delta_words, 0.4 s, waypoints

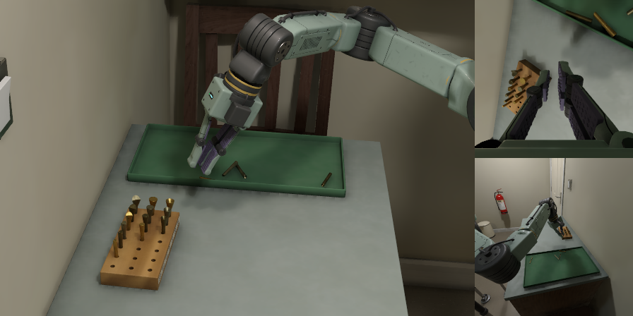R -39 687 1230, -43 90 -7, 85 42 32, 12. Base. Camera 790, 2 49 87, 100 -4 0

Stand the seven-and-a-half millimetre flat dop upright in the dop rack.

R right 28 down 4 away 71 tipnear 4 cw 17 tipright 19 B500500500
